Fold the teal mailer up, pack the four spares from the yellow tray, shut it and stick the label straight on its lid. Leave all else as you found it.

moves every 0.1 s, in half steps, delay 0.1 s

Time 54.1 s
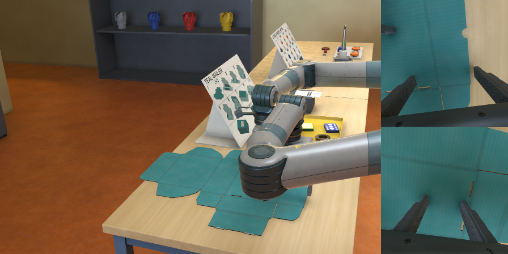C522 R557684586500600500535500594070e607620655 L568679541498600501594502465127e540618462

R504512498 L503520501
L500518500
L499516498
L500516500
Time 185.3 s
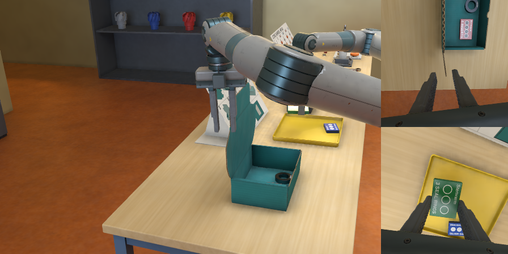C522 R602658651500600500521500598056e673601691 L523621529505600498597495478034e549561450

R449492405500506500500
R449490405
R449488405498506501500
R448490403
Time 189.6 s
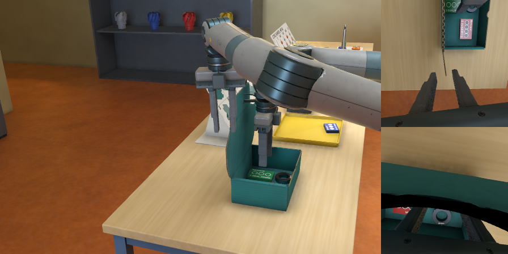C522 R558664574500600500535500594069e600600647 L522622528505600498597495478034e550562450

R541444546501496502505
R555466564501494502500
R567480578501492502504
R576492586501492502500e578496581
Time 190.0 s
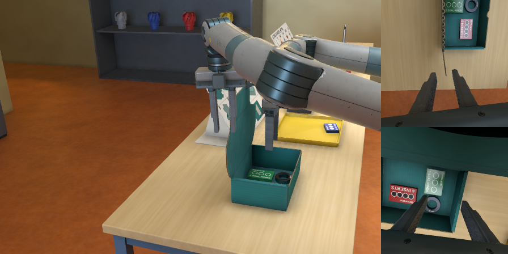C522 R566657584498600500532500595078e608596657 L522622528505600498597495478034e549562450

R581498591501494502504
R581498591501494502500
R580496589501492502504
R579498587501492502500
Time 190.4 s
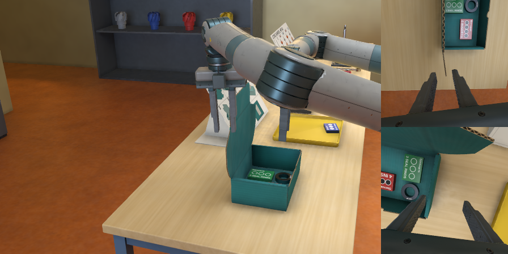C522 R579656599496600500528501596086e625596672 L522622528505600498597495478034e550562450

R579500587502492499504e606506566
R582502588502492499500 Le496496505
R584502589501492502500
R584504589501494502500
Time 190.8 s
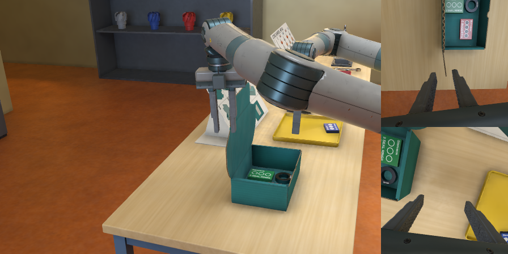C522 R593657615495600501523500597090e645596683 L522621528505600498597495478034e550562450

R584512589501494502500
R578514590503494501500
R575516589503492501500
R574518587501492502500
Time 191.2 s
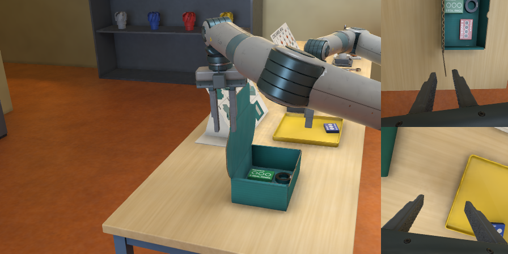C522 R607659630494600501519500598090e669600691 L522622529505600498597495478034e550562450

R578518585501494502500
R578518585501494502500e643506504
R578522585503494501500
R577524588503494501500
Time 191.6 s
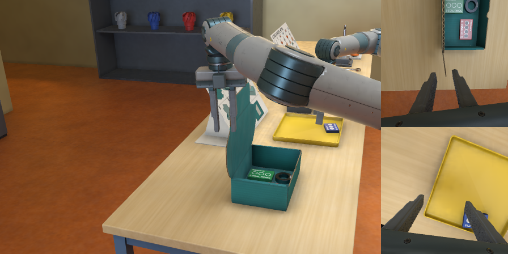C522 R620663646492600501515501599090e695602692 L523621529505600498597495478034e549561450

R576532586501494502500
R571540580501494502500
R565550570
R553560556
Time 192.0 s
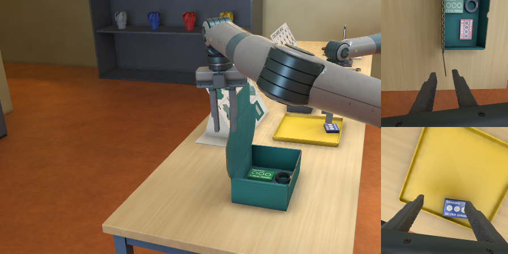C522 R632670660492600500511501599090e718602688 L523621529505600498597495478034e549561450

R541564542
R525560525
R516550512
R507534505
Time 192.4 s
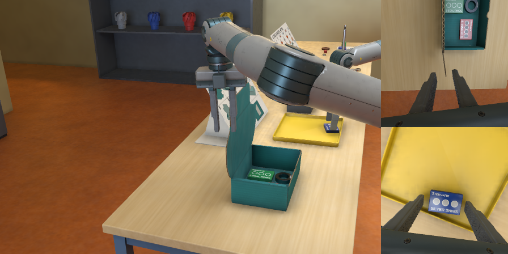C522 R638681666492600500511500599090e725602686 L523622529505600498597495478034e549561450

R505522502
hold
hold
hold
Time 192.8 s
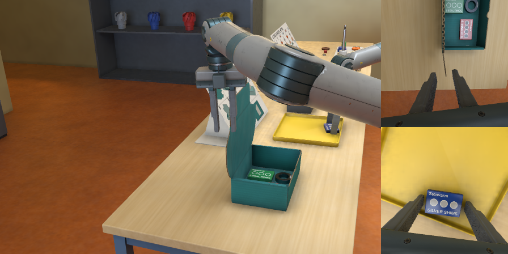C522 R638684667492600501511500599090e725602686 L523621529505600498597495478034e549561450

R501500497500500500492
hold
R501500497500500500492
R501500497501500502492
R501500497501500502492
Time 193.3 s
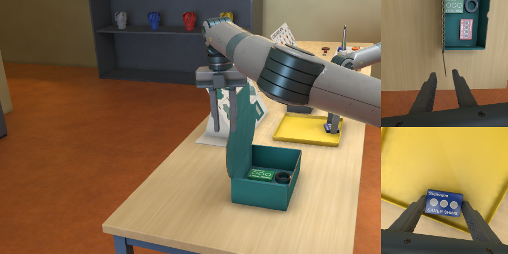C522 R638684666492600501511500599075e725602686 L523621529505600498597495478034e549561450

R501500497500500500492
hold
hold
hold
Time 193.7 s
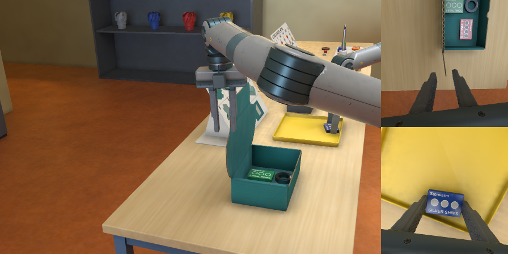C522 R638684666492600501511500599074e725602686 L523622529505600498597495478034e549561450

R494500501
R488498504
R487496505
R488492504
R494484501
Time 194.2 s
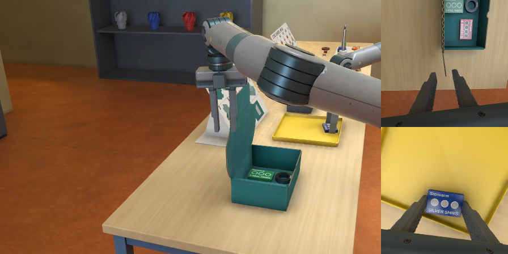C522 R637684667492600501511500599074e724602686 L522622529505600498597495478034e549561450

R499472498
R502458495
R499446489
R494432481
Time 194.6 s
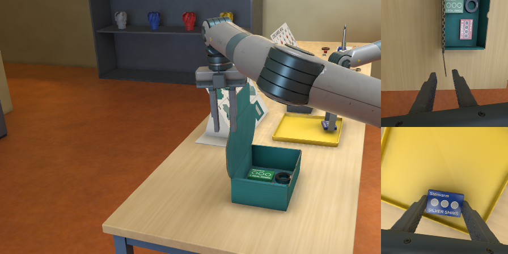C522 R636679667491600501511500599074e724602686 L523621529505600498597495478034e549561450

R489424472500502500500
R482422458500504500500
R472426444500506500500
R462440434500506500500
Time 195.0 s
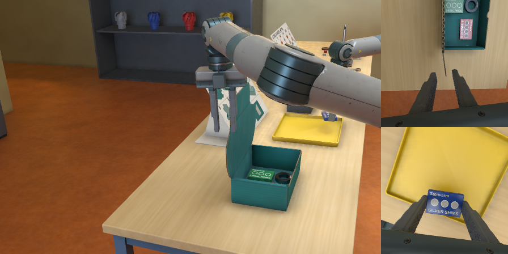C522 R634666662491600501513500599074e719601688 L523621529505600498597495478034e549561450

R453454425500506500500
R445468419500506500500e383496522
R437478413 Le497508504
R432484412500504500500e359488513
